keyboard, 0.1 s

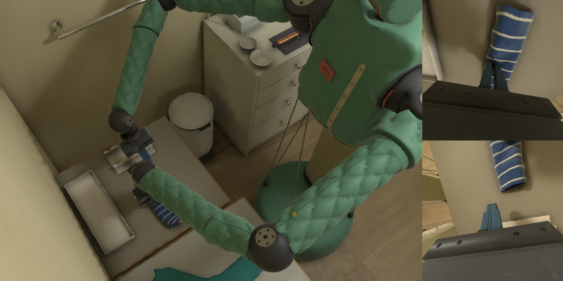R -229 1364 757, 36 90 -25, -82 18 -54, 0. L -202 1396 603, 1 100 0, 84 0 55, 8. Base. Camera 2224, 0 85 53, 100 0 0

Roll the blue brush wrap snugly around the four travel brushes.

R> z5 L> a1
